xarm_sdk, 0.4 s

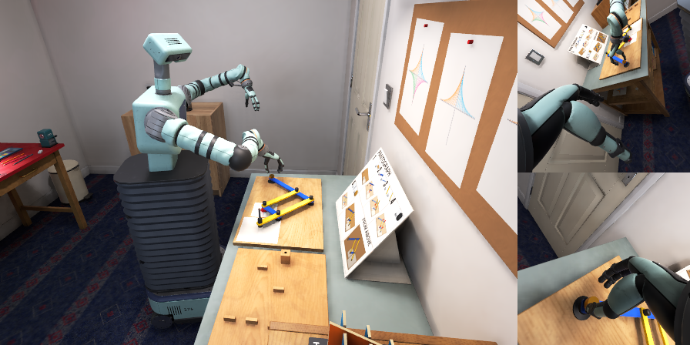R 489 -30 69, 0 0 -100, 100 5 0, 39, tips 12 14 105, 18 65 106, 3 66 106. L 420 370 273, 0 0 -100, -50 87 0, 81, tips 13 10 103, 18 -89 104, 3 -90 105. Base. Camera 344 -1304 734, 5 88 -46, 100 -8 -5
right.set_servo_cartesian([489.4, -30.0, 69.4, 179.9, 0.3, 93.0])
right.set_gripper_position(412)
right.move_thumb(12.5, 13.7, 104.9)
right.move_index(18.2, 65.0, 105.6)
right.move_middle(3.1, 65.7, 105.8)
left.set_servo_cartesian([420.3, 369.5, 272.5, 179.9, 0.1, -149.9])
left.set_gripper_position(850)
left.move_thumb(12.8, 10.3, 103.3)
left.move_index(17.8, -89.0, 104.3)
left.move_middle(3.4, -89.5, 105.2)
base.move(0.0, 0.0, 0.0)

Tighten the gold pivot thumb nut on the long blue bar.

right.set_servo_cartesian([488.4, -32.3, 69.5, 180.0, 0.3, 101.4])
right.set_gripper_position(414)
right.move_thumb(12.6, 13.5, 104.9)
right.move_index(18.2, 65.1, 105.6)
right.move_middle(3.1, 65.8, 105.7)
left.set_servo_cartesian([420.4, 369.5, 272.5, 179.9, 0.1, -149.9])
